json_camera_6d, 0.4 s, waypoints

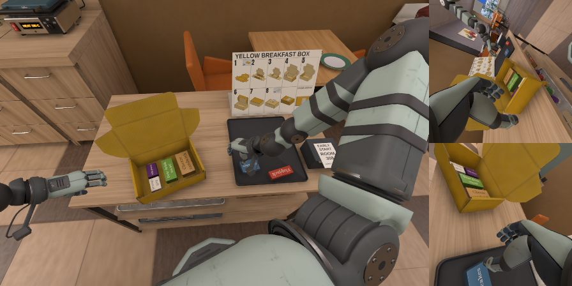R 85 56 672, 0 57 82, -70 -59 40, 46, tips 13 10 105, 18 69 105, 3 69 106, -11 69 102. L -367 135 534, 4 29 95, -89 44 -10, 48, tips 13 -9 105, 18 -69 105, 3 -70 105, -10 -70 102. Base. Head -25 55. Camera 1429, 0 -57 -82
{"right": {"position": [0.085, 0.056, 0.672], "rotation": [-0.711, 0.576, -0.404, -0.703, -0.586, 0.403], "gripper": 0.046, "thumb": [0.013, 0.010, 0.105], "index": [0.018, 0.069, 0.105], "middle": [0.003, 0.069, 0.106], "ring": [-0.011, 0.069, 0.102]}, "left": {"position": [-0.367, 0.135, 0.534], "rotation": [0.448, 0.849, -0.280, -0.893, 0.439, -0.099], "gripper": 0.048, "thumb": [0.013, -0.009, 0.105], "index": [0.018, -0.069, 0.105], "middle": [0.003, -0.070, 0.105], "ring": [-0.010, -0.070, 0.102]}, "base": [0.000, 0.000, 0.000], "head": [-0.435, 0.960]}

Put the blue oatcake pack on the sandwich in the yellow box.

{"right": {"position": [0.135, 0.062, 0.692], "rotation": [-0.941, 0.278, -0.194, -0.339, -0.771, 0.539], "gripper": 0.046, "thumb": [0.013, 0.010, 0.105], "index": [0.018, 0.069, 0.105], "middle": [0.003, 0.070, 0.106], "ring": [-0.011, 0.069, 0.102]}, "left": {"position": [-0.367, 0.135, 0.534], "rotation": [0.448, 0.849, -0.279, -0.893, 0.439, -0.098], "gripper": 0.048, "thumb": [0.013, -0.008, 0.105], "index": [0.018, -0.070, 0.105], "middle": [0.003, -0.070, 0.105], "ring": [-0.010, -0.070, 0.102]}, "base": [0.000, 0.000, 0.000], "head": [-0.435, 0.960]}
